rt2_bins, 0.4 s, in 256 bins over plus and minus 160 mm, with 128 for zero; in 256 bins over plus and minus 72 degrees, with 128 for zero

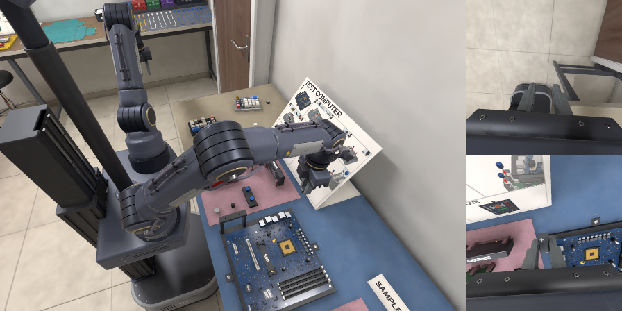R 547 -234 122, -4 0 -100, -10 -99 1, 18. L 101 680 133, 0 0 -100, 100 -1 0, 29. Base. Camera 206 -588 770, 18 64 -74, 95 -30 -2

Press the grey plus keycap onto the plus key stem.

0 92 207 128 128 131 130 219 128 128 128 128 128 128 189 128 128 128
